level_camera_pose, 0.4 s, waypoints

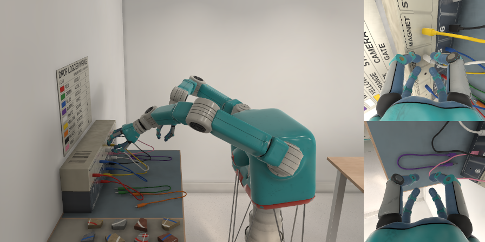R -81 543 1516, -35 94 -1, -68 -24 69, 32, tips 0 -23 123, 23 0 123, 0 23 123, -23 0 123. L -276 505 1299, -81 58 2, 43 58 69, 31, tips 0 25 123, 18 0 122, 0 -19 122, -23 0 123. Base. Camera 650, 0 29 96, 100 -2 0
R480636629465594499432476569032t500500500i500500500m500500500r500500500 L431626575419558502543558569031t500500500i500500500m500500500r500500500 B500500500

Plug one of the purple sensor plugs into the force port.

R480636629465594499432476569033t500500501i500500499 L449622571423564493539555574034t500498500i504500501m500496501r500500501
